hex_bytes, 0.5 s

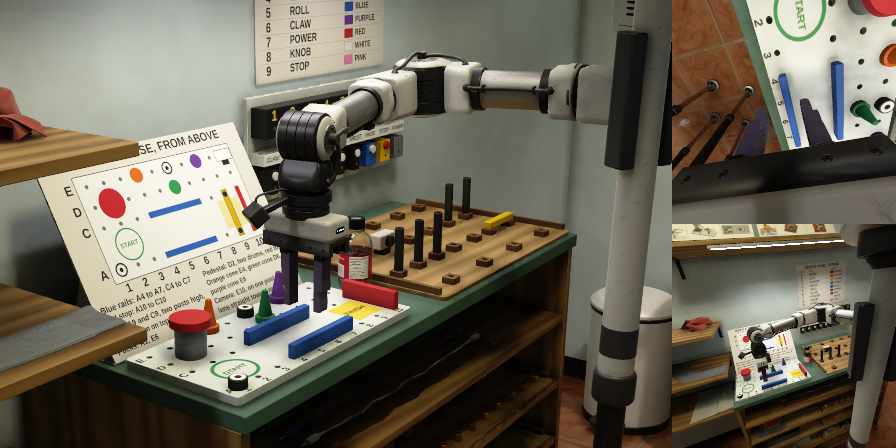R -38 472 1315, 0 100 0, -81 0 58, 39. Base. Camera 568, 0 27 96, 100 -1 0

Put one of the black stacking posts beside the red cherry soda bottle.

24F83F7268018097FEA44800800800
